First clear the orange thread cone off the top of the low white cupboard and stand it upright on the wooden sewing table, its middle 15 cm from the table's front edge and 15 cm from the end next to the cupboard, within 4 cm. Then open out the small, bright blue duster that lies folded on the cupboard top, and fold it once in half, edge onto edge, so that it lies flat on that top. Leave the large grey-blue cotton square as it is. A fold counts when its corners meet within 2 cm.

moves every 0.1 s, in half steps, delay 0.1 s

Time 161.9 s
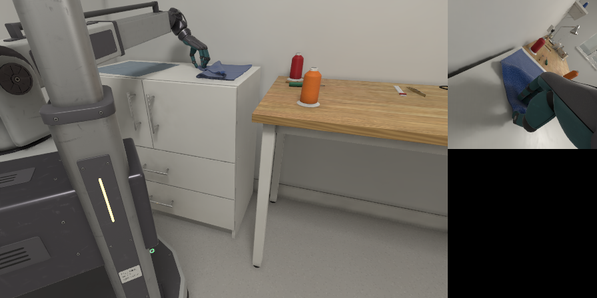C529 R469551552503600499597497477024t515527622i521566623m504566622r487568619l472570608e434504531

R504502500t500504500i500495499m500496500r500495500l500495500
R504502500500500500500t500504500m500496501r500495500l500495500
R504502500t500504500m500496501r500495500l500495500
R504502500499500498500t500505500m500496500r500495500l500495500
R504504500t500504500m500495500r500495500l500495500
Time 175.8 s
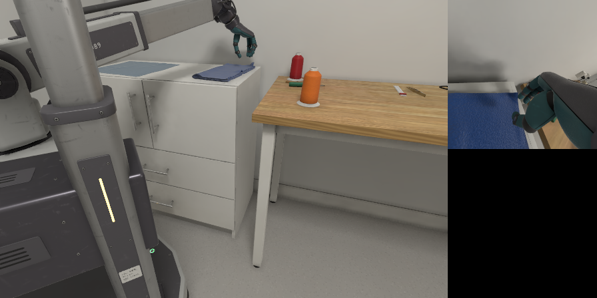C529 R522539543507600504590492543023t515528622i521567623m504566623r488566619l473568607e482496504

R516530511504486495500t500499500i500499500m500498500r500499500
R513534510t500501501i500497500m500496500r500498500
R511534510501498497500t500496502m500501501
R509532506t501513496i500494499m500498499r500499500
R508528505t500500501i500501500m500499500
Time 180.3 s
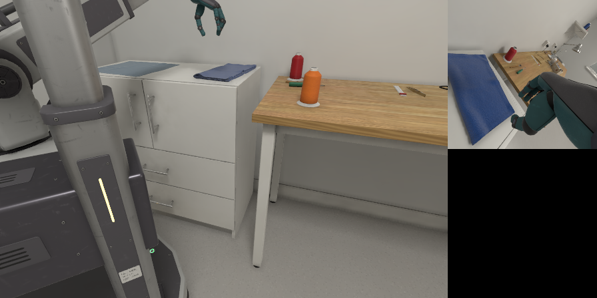C529 R485512494503600500600497505040t515520622i521575623m504575623r488576619l472577607e445473469

hold
hold
hold
hold
hold
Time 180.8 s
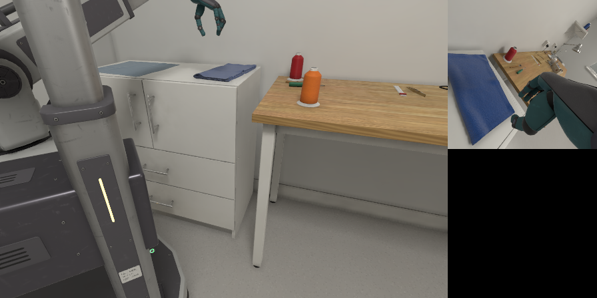C529 R485512494503600500600497505040t515520622i521575623m504575623r488576619l472577607e445473469

done
